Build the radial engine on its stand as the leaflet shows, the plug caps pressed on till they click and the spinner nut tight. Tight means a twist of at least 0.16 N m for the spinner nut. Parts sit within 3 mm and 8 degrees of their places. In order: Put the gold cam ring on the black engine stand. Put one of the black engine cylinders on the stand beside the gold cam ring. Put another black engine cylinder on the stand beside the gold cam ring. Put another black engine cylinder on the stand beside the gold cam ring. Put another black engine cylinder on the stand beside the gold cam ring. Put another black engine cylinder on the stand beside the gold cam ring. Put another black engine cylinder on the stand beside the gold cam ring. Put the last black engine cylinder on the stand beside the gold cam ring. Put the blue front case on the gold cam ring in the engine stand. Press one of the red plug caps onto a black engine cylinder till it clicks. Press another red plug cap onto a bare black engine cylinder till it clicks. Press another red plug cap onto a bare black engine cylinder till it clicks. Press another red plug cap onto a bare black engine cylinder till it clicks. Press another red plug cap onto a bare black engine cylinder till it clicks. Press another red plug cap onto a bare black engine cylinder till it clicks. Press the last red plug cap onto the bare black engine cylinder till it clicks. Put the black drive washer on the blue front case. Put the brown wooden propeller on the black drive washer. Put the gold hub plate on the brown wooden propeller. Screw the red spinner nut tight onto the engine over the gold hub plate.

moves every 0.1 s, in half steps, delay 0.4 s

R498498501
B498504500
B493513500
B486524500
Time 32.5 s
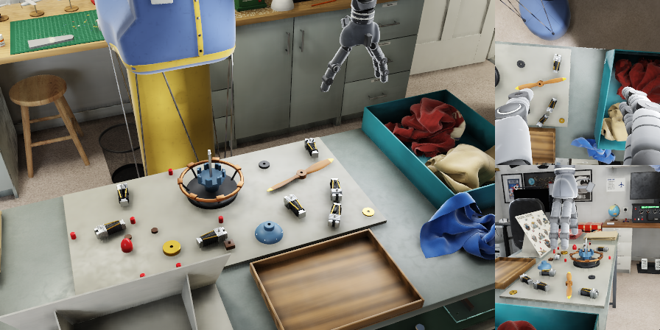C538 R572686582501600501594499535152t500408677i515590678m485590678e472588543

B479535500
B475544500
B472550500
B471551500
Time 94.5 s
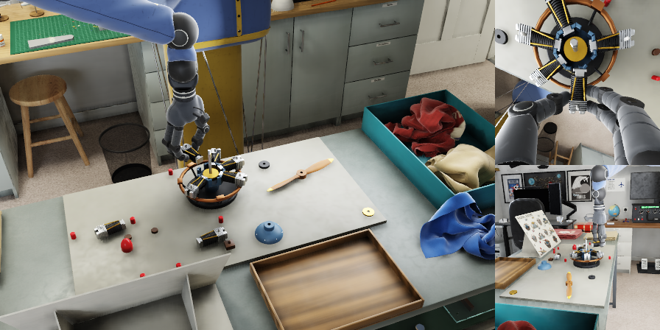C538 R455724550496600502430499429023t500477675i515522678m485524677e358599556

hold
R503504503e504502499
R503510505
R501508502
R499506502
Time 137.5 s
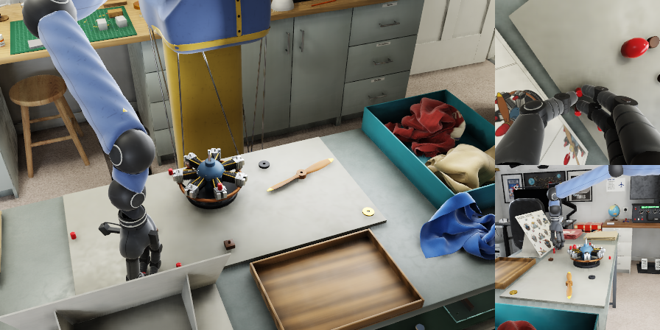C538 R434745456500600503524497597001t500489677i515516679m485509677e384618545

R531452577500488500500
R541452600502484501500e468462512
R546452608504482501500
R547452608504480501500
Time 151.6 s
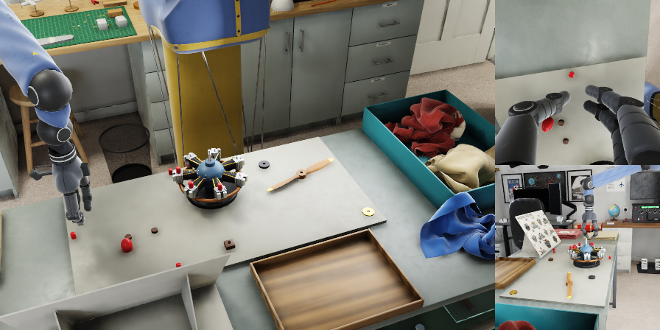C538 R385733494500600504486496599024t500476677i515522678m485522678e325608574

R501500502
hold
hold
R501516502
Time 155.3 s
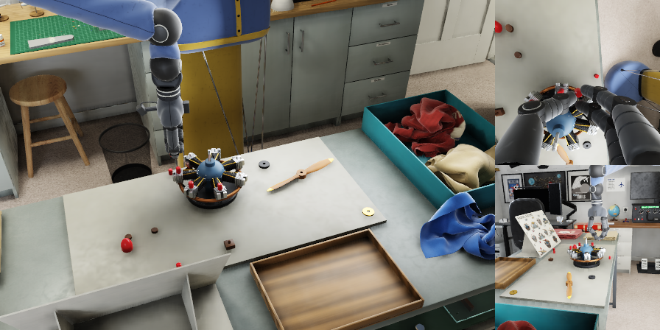C538 R450716546497600504486495599001t500487676i515514679m485508676e353595558

R501510504
hold
R503498503
hold
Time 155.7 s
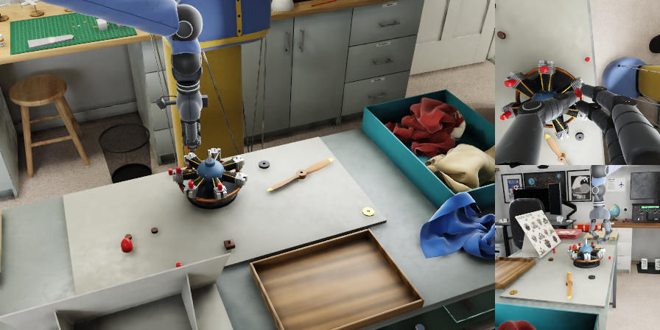C538 R456720552497600506486494599001t500487676i515514679m485508676e359596556

hold
hold
R501502502496500501500
R501508504493500504500
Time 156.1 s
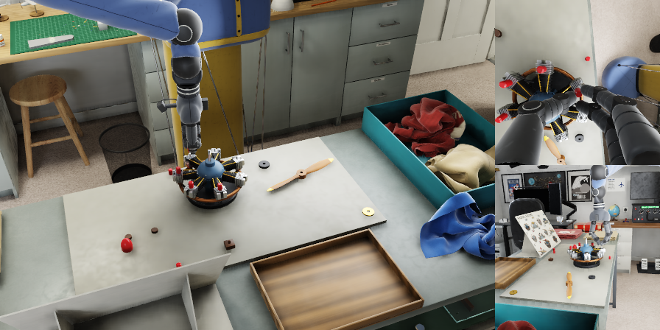C538 R457721552497600506486494599001t500487676i515514679m485508676e359597555

R501510504t500503499i500493497
R501510502
R499508502
R498506501
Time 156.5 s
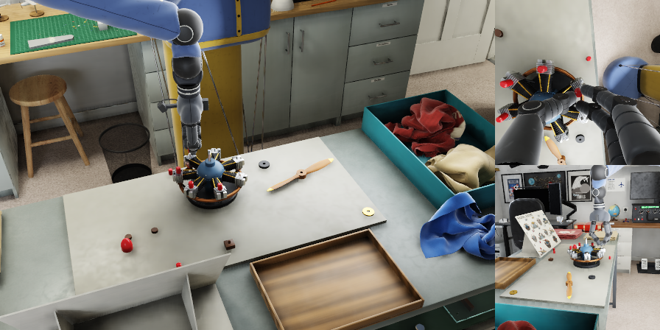C538 R457722552496600503486496599001t500487676i515514679m485508676e360597555

R500506500
R500504500
hold
R501498502
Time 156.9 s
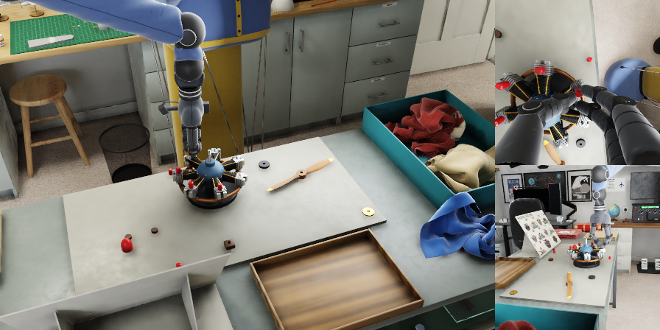C538 R456724552495600503486497599001t500487677i515514678m485508676e361598554

hold
hold
Rt500502499i500497499
R501496502t500499500i500500501
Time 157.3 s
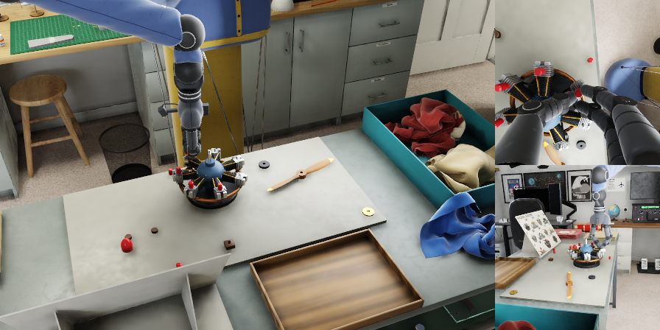C538 R456725551495600503486497599001t500487677i515514678m485508676e361599554

R501494502t500498500i500501500m500502500
R501490504t500497500i500502499m500503500
R501482504t500496500i500504499m500505500
R500476506t500494500i500506500m500507501
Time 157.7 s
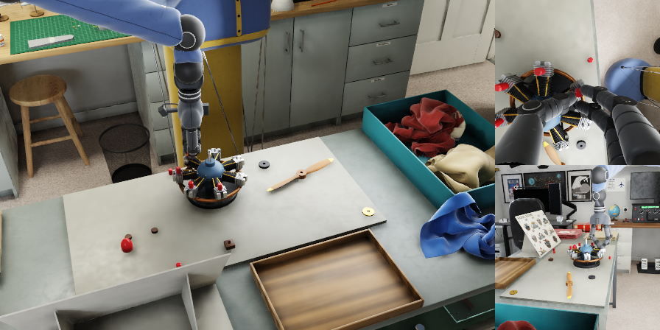C538 R456725551495600503486497599002t500487677i515515679m485508676e361599554

R496476515i500503500m500507501
R492482523m500506501e485488508
R491490525m500504501
R492496523
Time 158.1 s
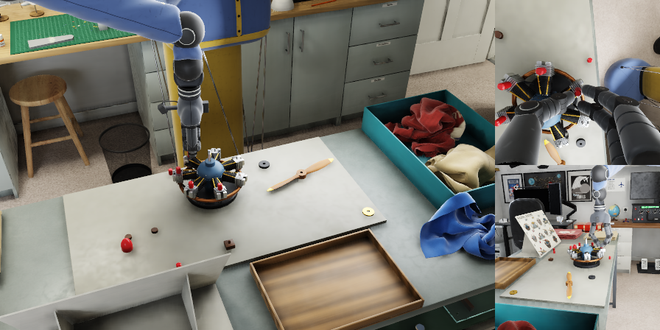C538 R456722552495600503486497599012t500482677i515519678m485513676e360597555

R496502515
R500506508
R501506502m500501500
R499506502
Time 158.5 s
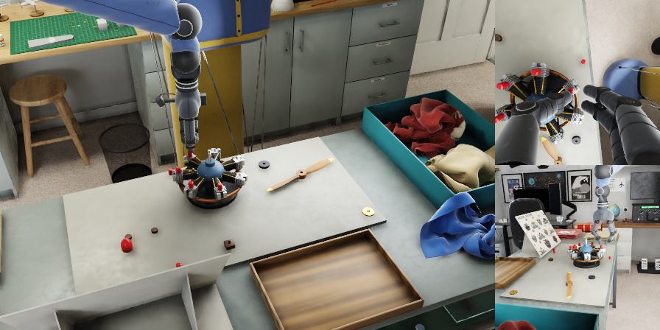C538 R454720556495600502486497599018t500479677i515520678m485518678e358596556

R501506502
hold
hold
R489498503
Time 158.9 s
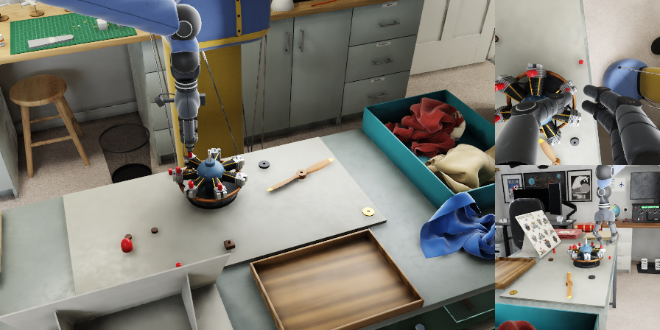C538 R454721557496600502486497599017t500480676i515520678m485519678e358596556

R472496503501500498500t500495501i500503500m500503500
R447512504501500496500t500494501
R430532506502500494500
R443552505t500498500e434540528
R468560504499502498500t500501500e468536512
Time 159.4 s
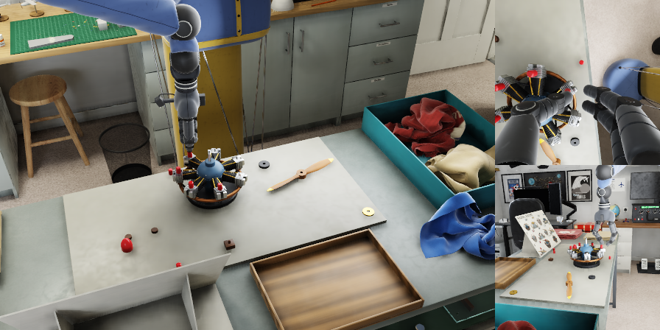C538 R452721557496600502486497599018t500479676i515520678m485520678e354597558

R491548502
R501528502500500500500
R503514503
R501506502
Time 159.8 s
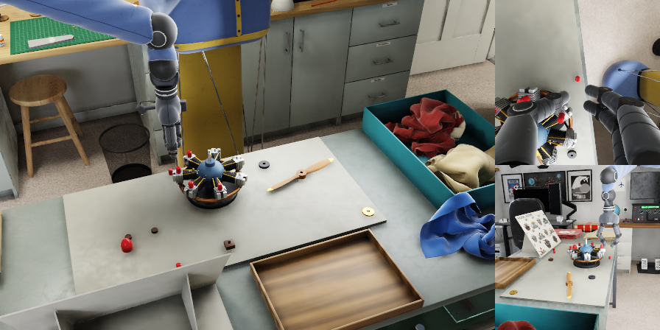C538 R440729557499600503486497599026t500474677i515522678m485522678e342605563

hold
hold
hold
R501518502
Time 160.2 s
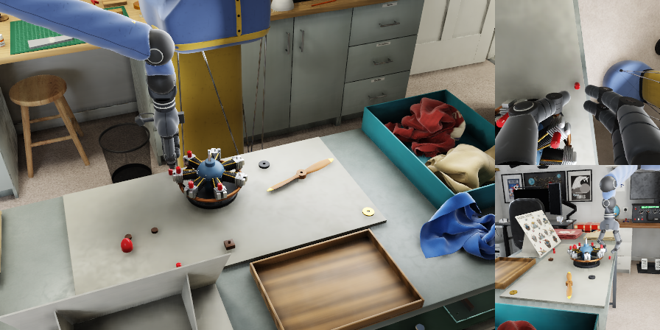C538 R439736557499600503487497599024t500476677i515523678m485522678e342607562

R500538500
R499542502
R501532502t500505500i500495500m500496500
R501518504t500506500
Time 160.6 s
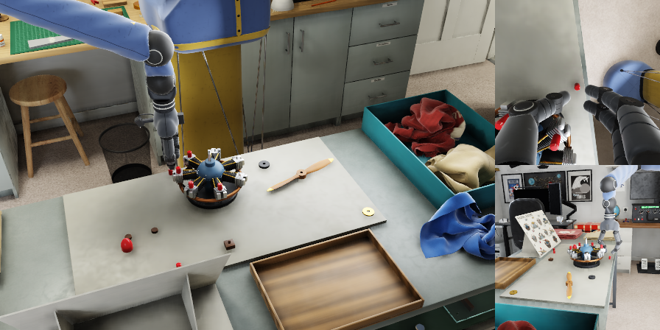C538 R439737557500600503487497599024t500476677i515523678m485522678e342608562

Rt500506500i500495500m500495500
Rt500506500i500494500m500495500
R501498502t500506500i500495500m500495500
Rt500506500i500494500m500495500
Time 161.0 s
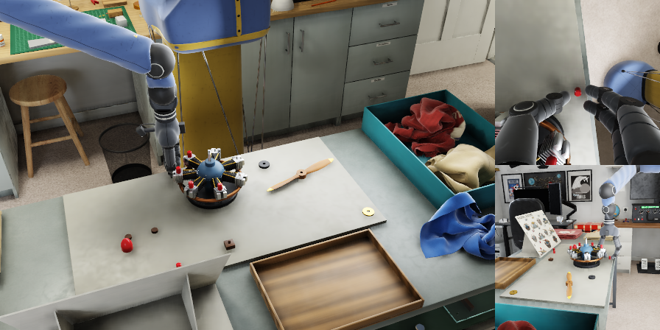C538 R439745557499600503487497599020t500478677i515520678m485521678e343613561

Rt500501500i500499500m500495500
Rm500495500
Rm500495500
Rt500501499i500498499m500498500
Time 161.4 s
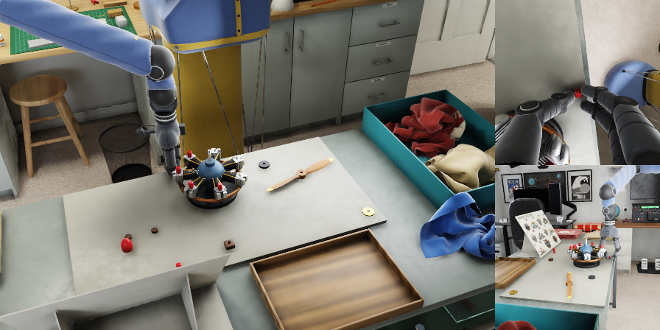C538 R439746557499600503487497599007t500485677i515515679m485515678e343613561

R501494502t500505498i500496498m500499499
R503486503t500506498i500494498m500499499e495488503
R501462502m500499499
R504434501
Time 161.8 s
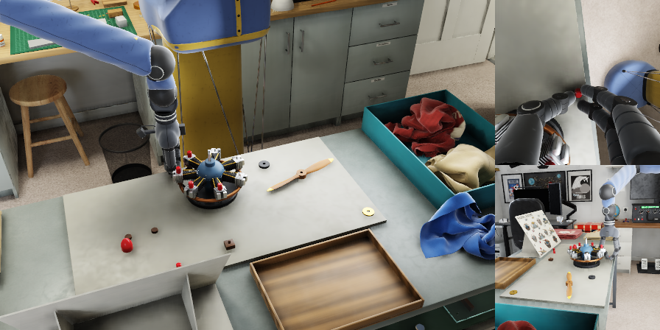C538 R439746557499600503487497599004t500485677i515515679m485509678e343613561

R514406504
R531388502e511440505
R557396503501498502500e545436487
R585416506503498503500e576446471
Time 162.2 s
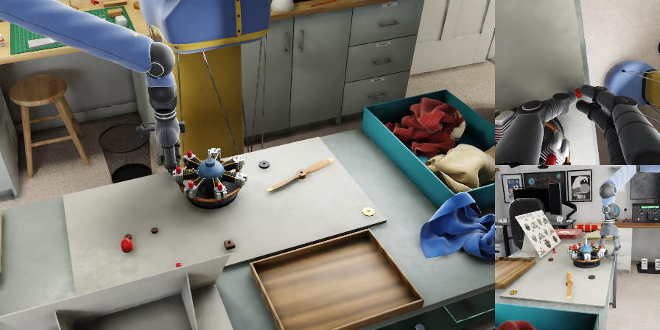C538 R439740557500600503487497599001t500487676i515514679m485508677e342608562

R609450505503500503500e605464458
R615480502503500503500e616480455
R601508502503500503500
R578522504
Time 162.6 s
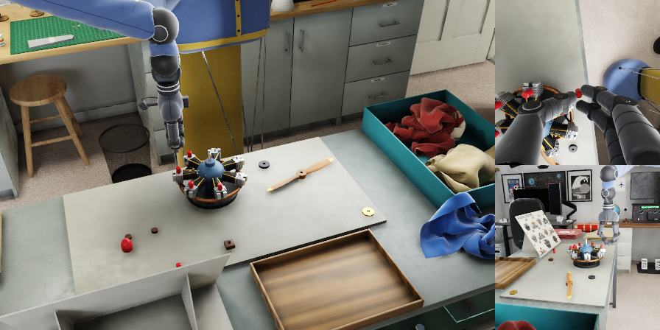C538 R448718557499600503486497599001t500488676i515514679m485508677e351595560

R542526505502500499500
R515522504501500498500
R501514502
R501506502
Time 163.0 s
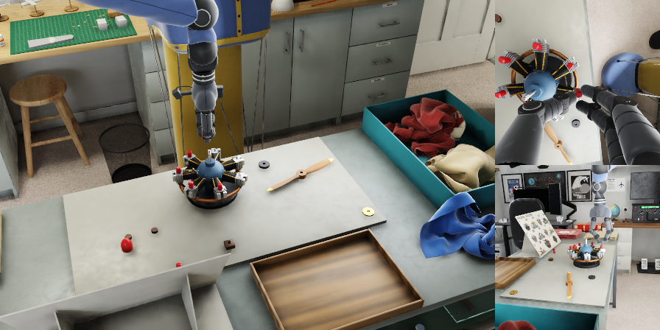C538 R471716558497600505486494599001t500488676i515515679m485508677e375593551

hold
hold
hold
R499498502
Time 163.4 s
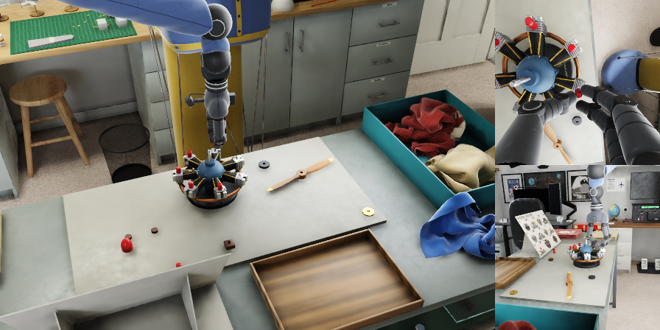C538 R475721558497600506486494599001t500488676i515514679m485508677e377596549

hold
hold
R499502502498500501500
R497506503
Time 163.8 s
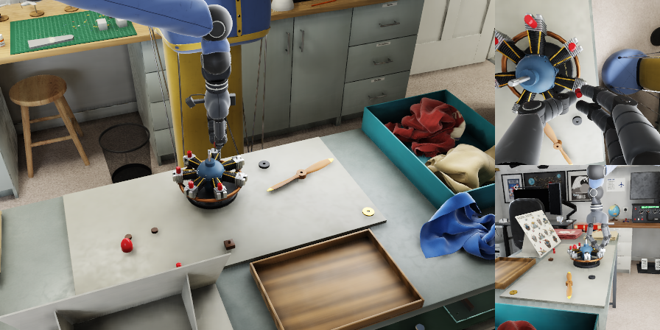C538 R475721558497600506486494599001t500488676i515515679m485508677e377596549

R497508503
R499508502
R499508502
R499508504
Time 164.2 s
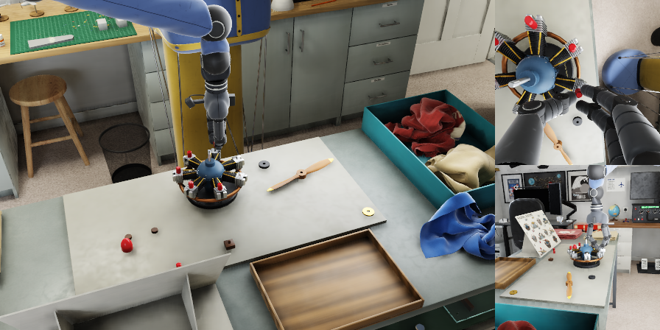C538 R474722558497600505486495599001t500488676i515514679m485508677e377597549

R499506504
R499504502
hold
hold
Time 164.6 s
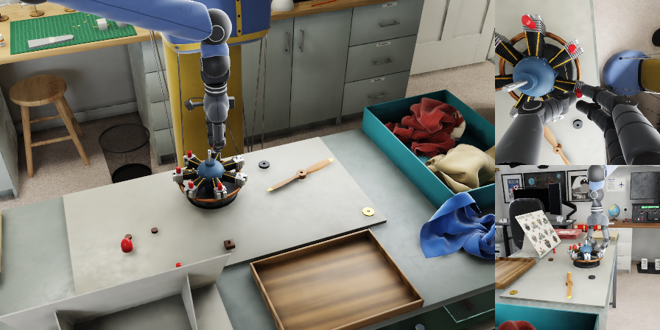C538 R474724558497600505486495599001t500488676i515514679m485508677e377598549

hold
Rt500502499i500495498
R501494504t500501500i500498500
R501492504t500499500i500501500m500501500
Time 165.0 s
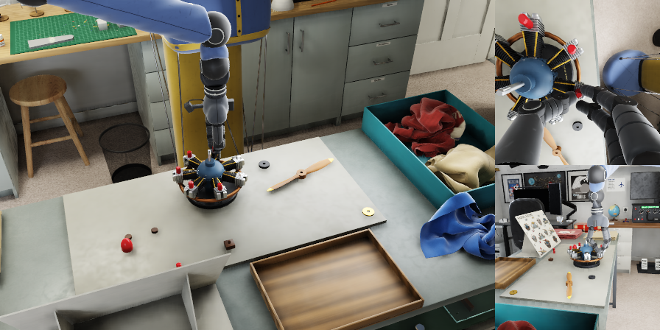C538 R474725558497600505486495599001t500488676i515514679m485508677e377599549

R501488502t500498500i500502500m500503500e495490503
R501482504t500497499i500504499m500504500
R500474508t500496499i500505499m500505500
R495474517t500494500i500504500m500508501
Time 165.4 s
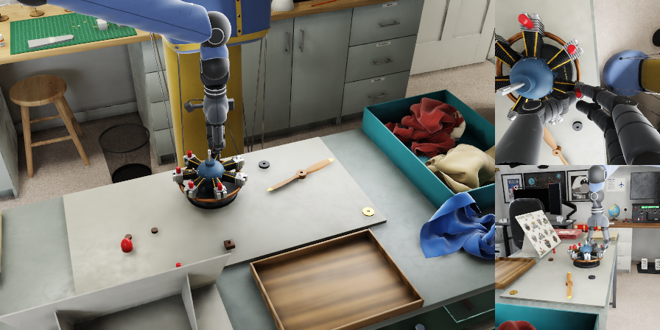C538 R473725558497600505486495599002t500487677i515515679m485508677e377599549

R491478525i500502500m500507501
R491488525m500505501
R494498523m500503500
R498504516
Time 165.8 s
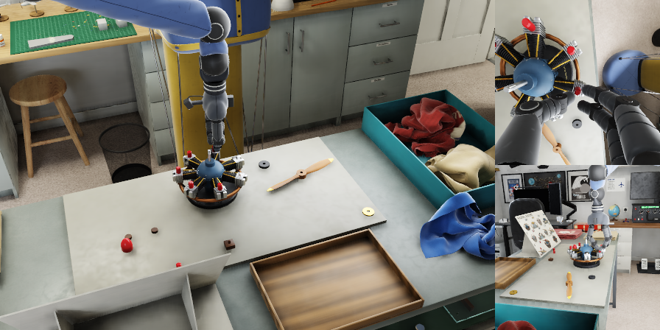C538 R473721559497600505486495599010t500483676i515519678m485512677e376595550

R500506506m500501500
R499508502
R499506502
R499504504
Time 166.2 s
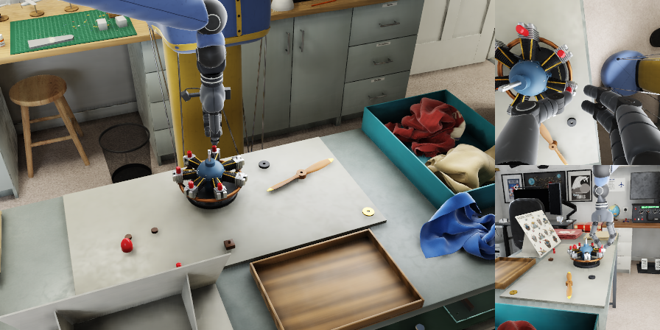C538 R471720563497600504486495599018t500479676i515520678m485519678e374595550

hold
hold
R499484502t500498501
R498460499499498502500e492474508
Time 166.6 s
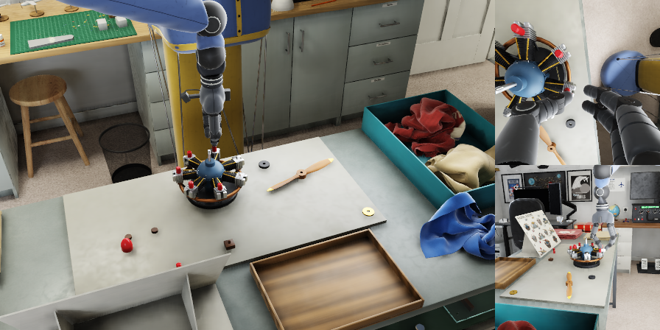C538 R471721563497600504486495599017t500480676i515520678m485519678e374596550

R496428482500492500500e481454518
R491410462500484500500t500497500i500503500m500503500
R481430431500472500500
R475466402500462500500i500502500e475480516
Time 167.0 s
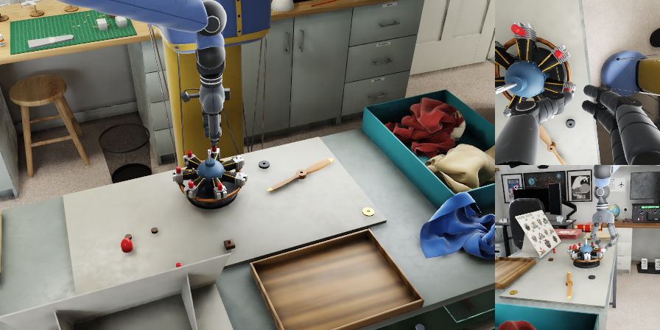C538 R471719563497600504486495599018t500479676i515520678m485519678e373593551

R471504386500456500500e492470512
R471528384498454499500e503484505
R470536382498454499500
R466540381498454499500e497538489
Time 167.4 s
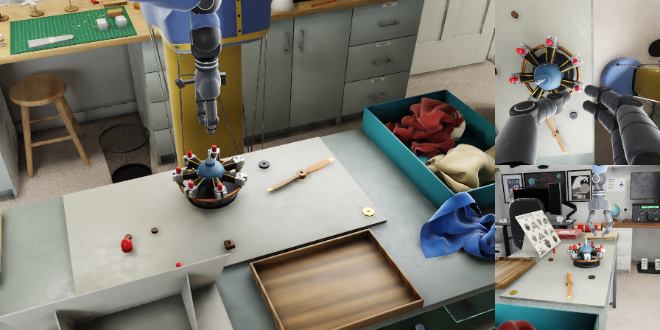C538 R468704551497600504470496595024t500476677i515522678m485522678e367585555

R464540380496454499500
R466538381496454499500
R470536382496454499500
R472534383496454499500
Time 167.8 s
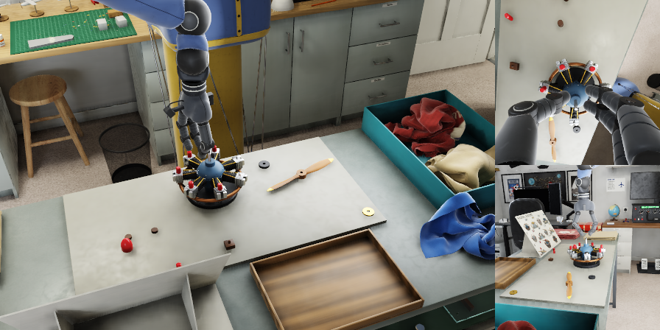C538 R461710525496600504439495579024t500476677i515522678m485522678e368585555

R468536382496452499500
R465538383496454499500e531556477
R465538385496454499500e533566476
R467538392496456499500e544560477
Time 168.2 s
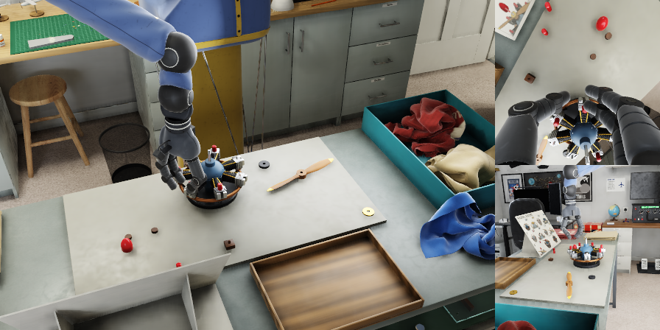C538 R454719498497600503415496553024t500476677i515522678m485522678e373591552

R476534404496462499500e547556480
R483530425496470501500e553548481
R490526454496480501500
R496520478496488501500
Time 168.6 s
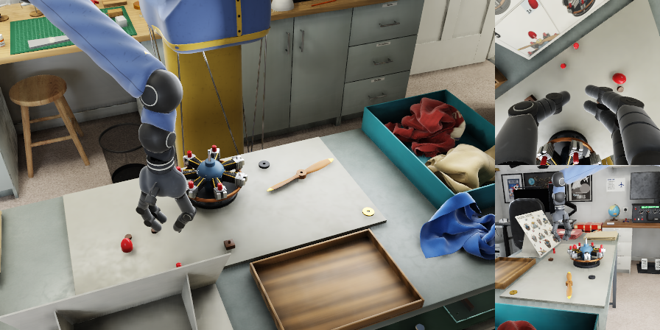C538 R446727472497600502402497520024t500476677i515522678m485522678e381601547

R498512493
R500506500
R501504502
R501500502500500500500
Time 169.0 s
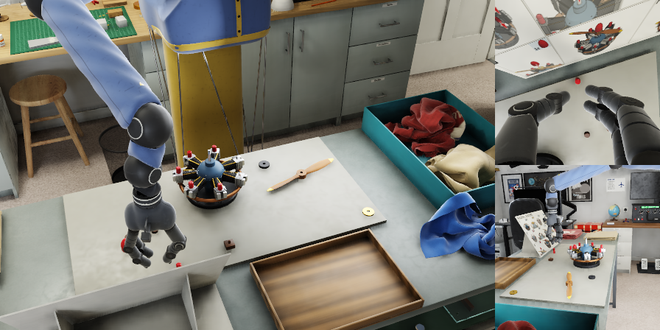C538 R443734457498600501400498500024t500476677i515522678m485522678e389608545

hold
hold
hold
R503516503e510534494
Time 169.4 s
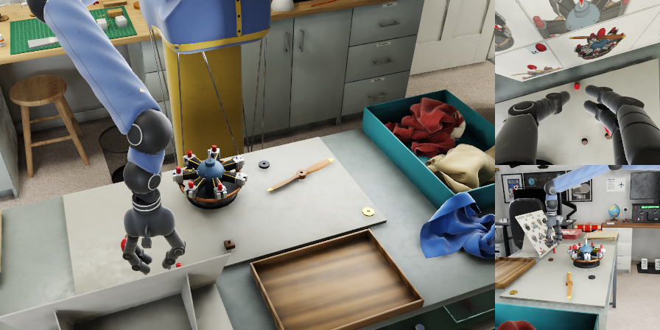C538 R443736456497600500400497499024t500476677i515522678m485522678e389608544

R505536503e510554492
R503542503e512552493
R502530501t500504500i500496500m500496500
R501518502t500505500i500495500
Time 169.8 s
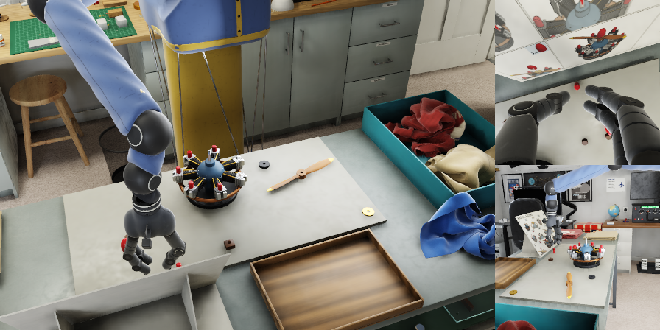C538 R443737456498600500400498499024t500476677i515522678m485522678e389610544

R501504502t500505500i500495500m500496500
Rt500505500i500495500m500496500
Rt500505500i500495500m500496500
Rt500505500i500495500m500496500
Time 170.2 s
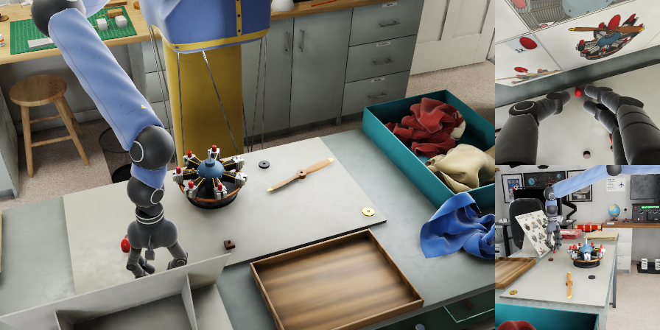C538 R443745456497600500400497499019t500479677i515520678m485520678e390617543

Rt500505500i500495500m500496500
Rt500501500i500499500m500496500
Rm500495500
Rt500499499m500495500
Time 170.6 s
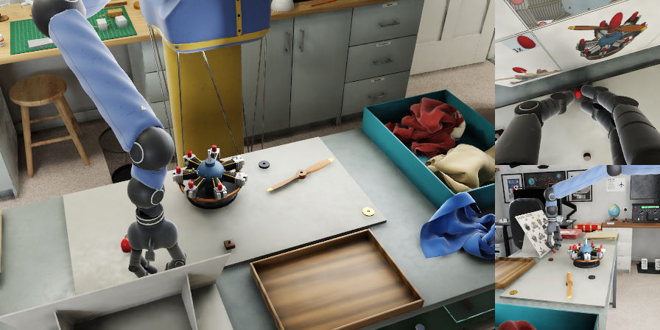C538 R443745456498600500400498499008t500484677i515514678m485515678e390617543

R499494504m500495500
R501488504t500503499i500497499m500500499
R510468515t500505499i500496499m500500499
R522448533500496500500
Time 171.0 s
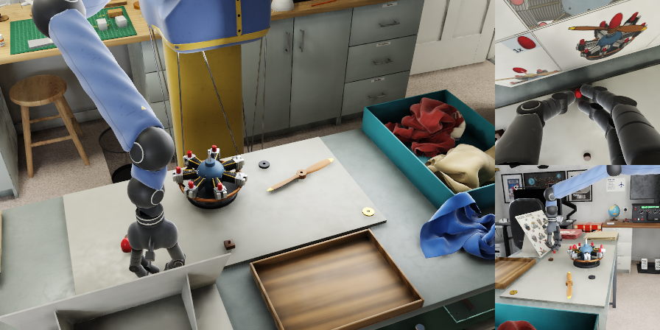C538 R443745456498600500400498499005t500485677i515514679m485510678e390617543

R540440560499490502500
R556444585499488502500t500502499i500496498
R563450596499486502500i500495498
R565456598501486502500
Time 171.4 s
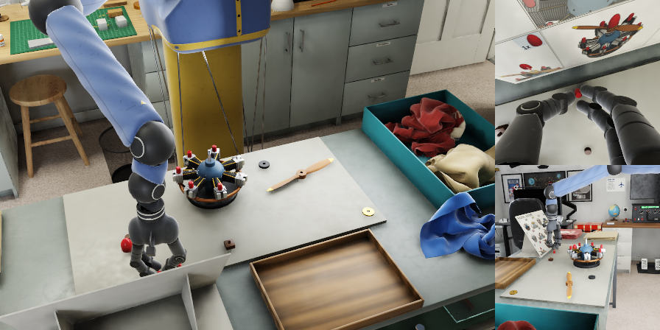C538 R445739459498600499400498498003t500486676i515514679m485509677e387613544

R567460603502484501500t500503499e503470505
R569460606502484501500t500504499i500495498
R566458607502486501500m500499500
R564456606502486501500i500494498
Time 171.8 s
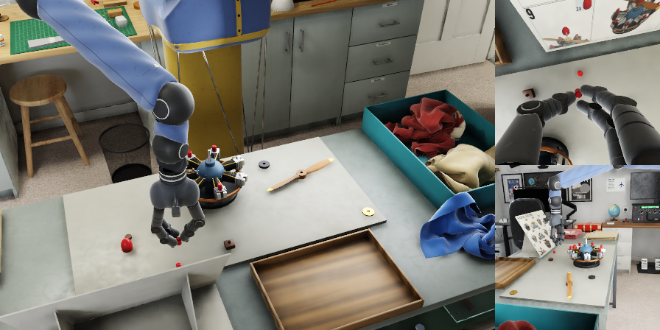C538 R458728479496600498401496488003t500486676i515514679m485509677e382604546

R565458605501484502500
R567462603501484502500
R570468602502484501500e549454501
R565480596502486501500e557448503
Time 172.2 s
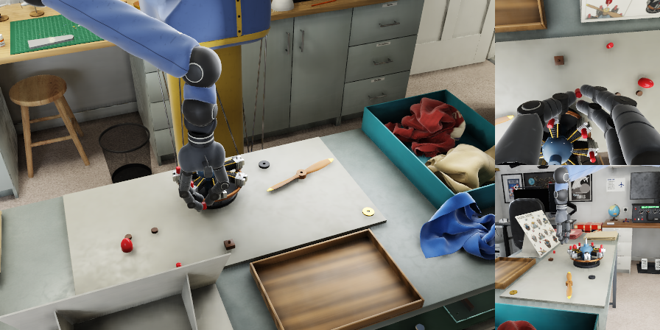C538 R472720502496600496403495476002t500486677i515514679m485508677e382597548

R553504581502488501500e551482497
R534528559502492501500
R518532532502496501500
R507528514
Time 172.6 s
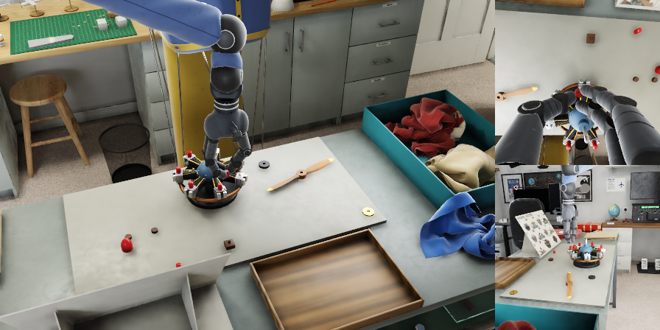C538 R487713523496600495406494465002t500486677i515514679m485508677e391587548

R501518504
R501506504
hold
R501498504
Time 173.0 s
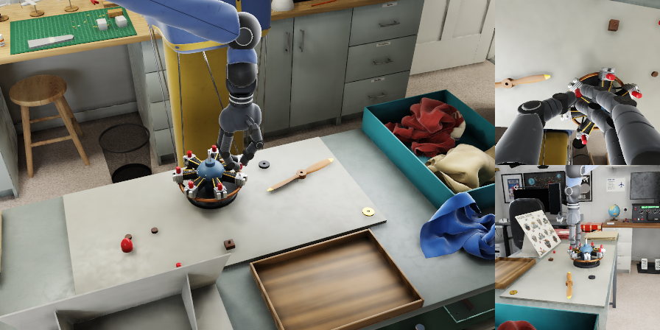C538 R491720531495600496408493461002t500486677i515514679m485508677e397590547

hold
hold
hold
R501502502502500499500
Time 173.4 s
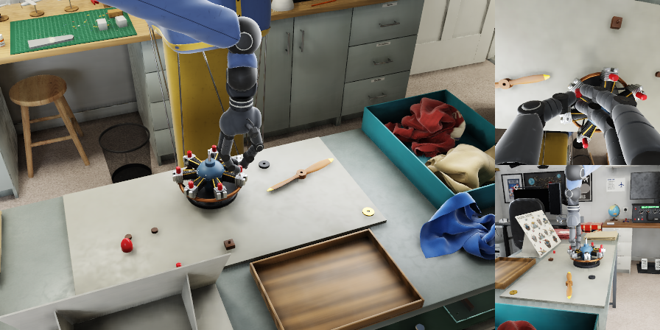C538 R491721532495600496408494461002t500486677i515514679m485508677e397591547

R501506502503500497500
R499508502503500497500
R499506502
R501506502
R503506503
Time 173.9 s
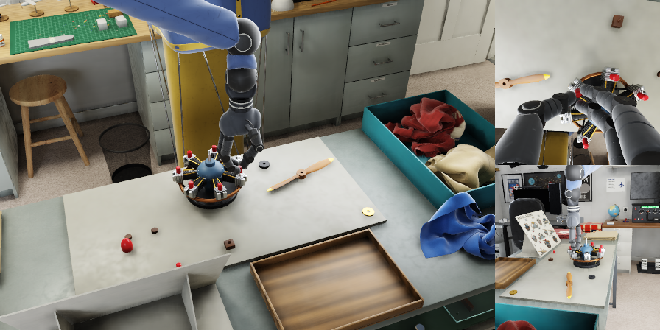C538 R491722531496600497408495461002t500486677i515514679m485508677e395592547

R501506502
R501504502
hold
hold
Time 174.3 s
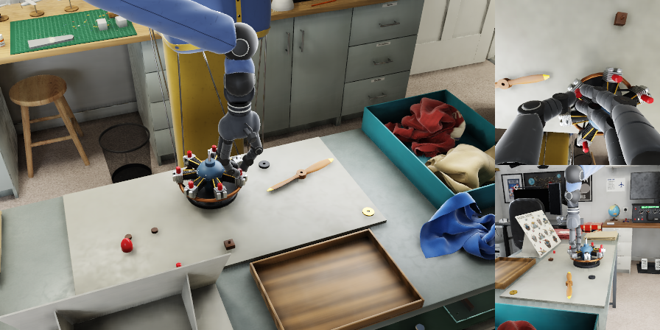C538 R491724531497600498408496461002t500486677i515514679m485508677e395593546

R499498502t500503499i500496499
R501496502t500501500i500498500
R501492502t500499500i500501500m500501500
R501490504t500498500i500502500m500503500
